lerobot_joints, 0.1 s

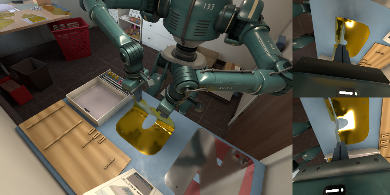R joints 99 26 -110 95 -77 67 -15, 456 -59 921, -5 15 -99, 98 -17 -7, 2. L joints 81 27 -86 88 91 -85 -40, 476 67 919, -10 -15 -98, 98 -18 -7, 2. Torso joints 394. Base. Camera 820 120 1371, -63 -25 -74, -45 89 8
{"right_j1.pos": 99.0, "right_j2.pos": 25.8, "right_j3.pos": -109.7, "right_j4.pos": 95.1, "right_j5.pos": -76.6, "right_j6.pos": 67.2, "right_j7.pos": -15.3, "right_grip.pos": 2, "left_j1.pos": 81.1, "left_j2.pos": 26.8, "left_j3.pos": -85.8, "left_j4.pos": 87.8, "left_j5.pos": 91.4, "left_j6.pos": -84.9, "left_j7.pos": -39.6, "left_grip.pos": 2, "t1.pos": 394.5, "forward.pos": 0.0, "left.pos": 0.0, "turn_left.pos": 0.0}

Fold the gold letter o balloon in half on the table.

{"right_j1.pos": 95.6, "right_j2.pos": 23.4, "right_j3.pos": -108.9, "right_j4.pos": 84.6, "right_j5.pos": -74.9, "right_j6.pos": 68.5, "right_j7.pos": -23.3, "right_grip.pos": 5, "left_j1.pos": 80.1, "left_j2.pos": 20.9, "left_j3.pos": -85.9, "left_j4.pos": 74.8, "left_j5.pos": 91.2, "left_j6.pos": -85.2, "left_j7.pos": -46.2, "left_grip.pos": 5, "t1.pos": 394.4, "forward.pos": 0.0, "left.pos": 0.0, "turn_left.pos": 0.0}
